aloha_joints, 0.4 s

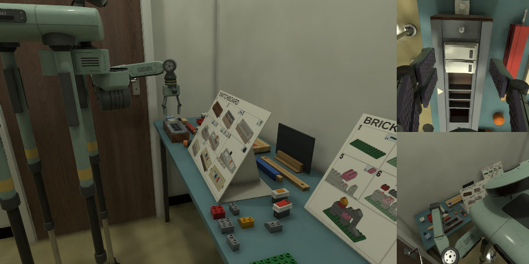R joints -106 96 78 122 79 97 71, 514 280 869, 0 0 -100, 100 2 0, 64. Torso joints 601. Base. Camera 255 -994 1184, 29 90 -32, 95 -31 -1
[-1.845, 1.682, 1.364, 2.125, 1.371, 1.684, 1.244, 0.53, 0.601, 0.000, 0.000, 0.000]

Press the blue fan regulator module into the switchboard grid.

[-1.823, 1.681, 1.406, 1.790, 1.424, 1.705, 1.449, 0.53, 0.601, 0.000, 0.000, 0.000]
